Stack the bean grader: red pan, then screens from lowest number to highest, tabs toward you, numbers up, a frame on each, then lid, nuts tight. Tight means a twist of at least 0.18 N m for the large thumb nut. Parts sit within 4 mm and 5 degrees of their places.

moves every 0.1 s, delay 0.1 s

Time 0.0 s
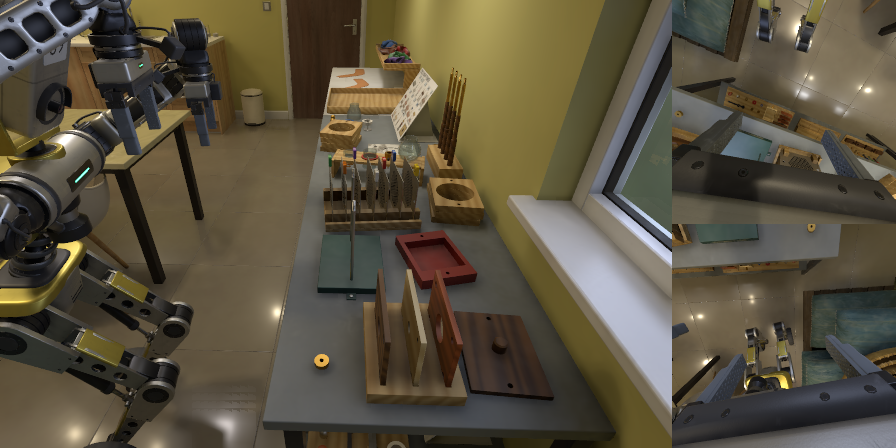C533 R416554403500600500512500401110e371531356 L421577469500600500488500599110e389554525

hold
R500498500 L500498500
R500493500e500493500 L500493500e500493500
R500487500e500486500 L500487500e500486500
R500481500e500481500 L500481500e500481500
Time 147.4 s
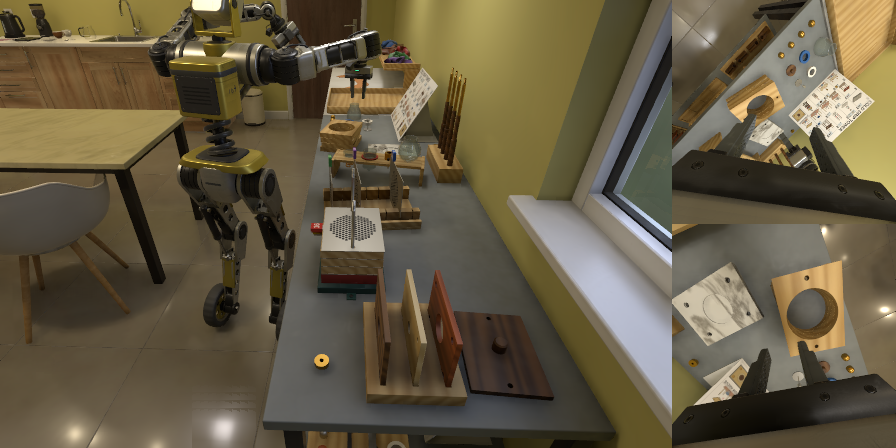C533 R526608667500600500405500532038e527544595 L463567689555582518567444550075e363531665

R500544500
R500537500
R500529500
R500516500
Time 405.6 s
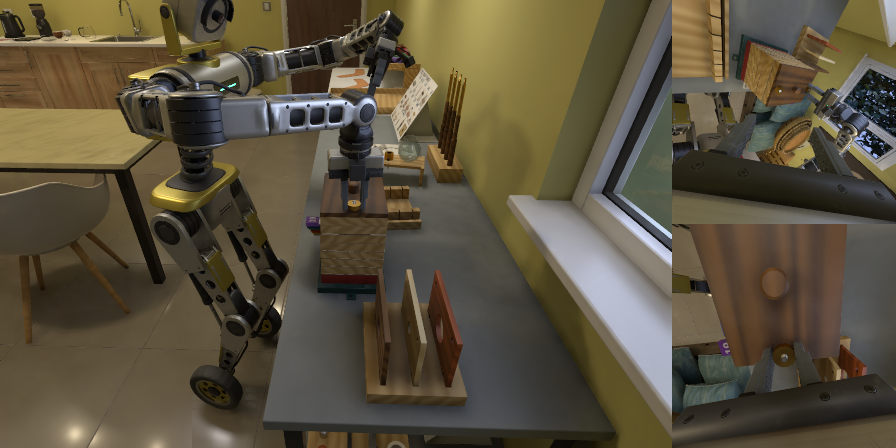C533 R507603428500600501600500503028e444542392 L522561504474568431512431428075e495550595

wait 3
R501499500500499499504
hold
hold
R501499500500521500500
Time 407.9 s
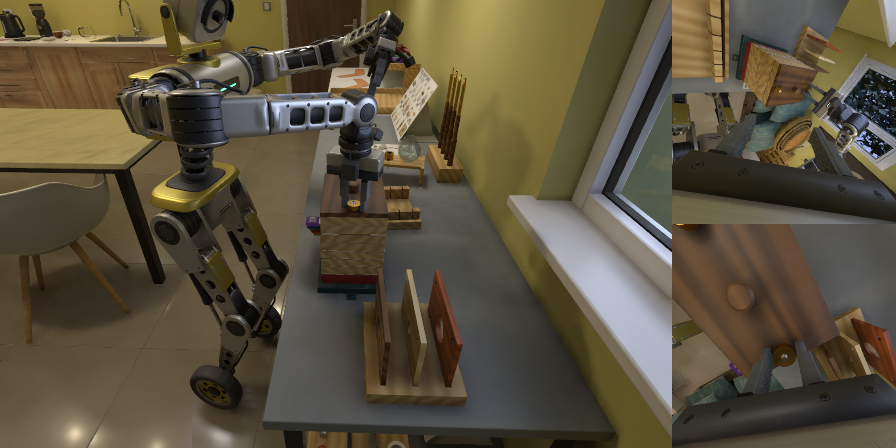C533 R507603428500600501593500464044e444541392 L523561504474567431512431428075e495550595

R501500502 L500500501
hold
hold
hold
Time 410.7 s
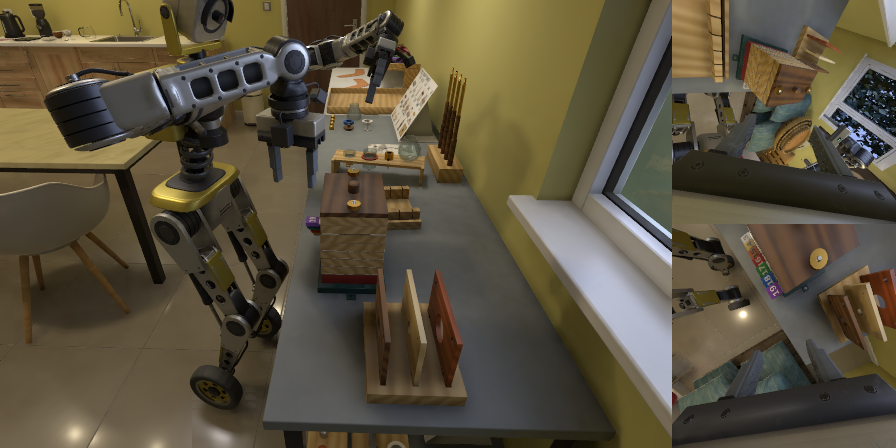C533 R477578410500600501593500463060e413536378 L523561505474568431512431428075e495550595

hold
hold
hold
hold
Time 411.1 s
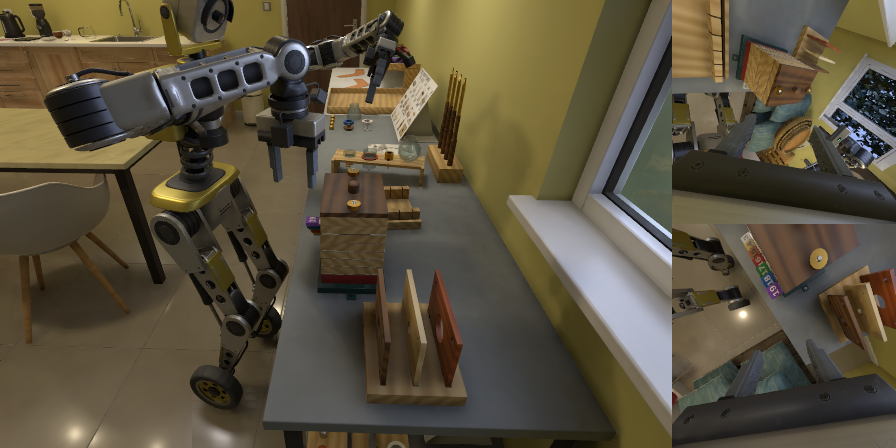C533 R477578410500600501593500463060e413536378 L523561505474568431512431428075e495550595

done
